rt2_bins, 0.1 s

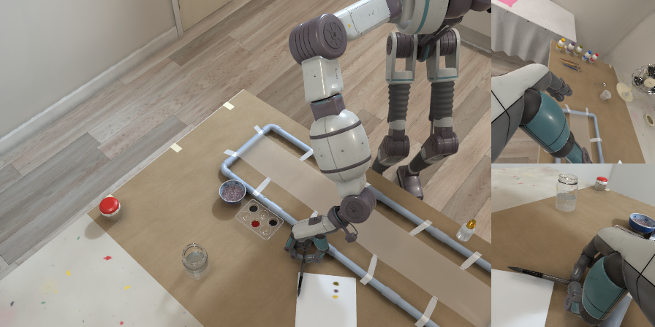R 771 -606 12, 36 -12 -93, -34 -94 -1, 0, tips 25 44 133, 28 66 136, 9 54 86. L 652 -42 408, 53 -68 -51, -62 -72 32, 119, tips 21 13 152, 30 -130 154, 6 -130 154. Camera 1355 -753 1282, -60 0 -80, 4 100 -4

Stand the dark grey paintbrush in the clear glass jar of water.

0 128 127 137 128 128 128 255 128 128 128 128 128 128 128 128 128 128 128 128 128 128 128 0 128 128 128 128 128 128 128 128 128
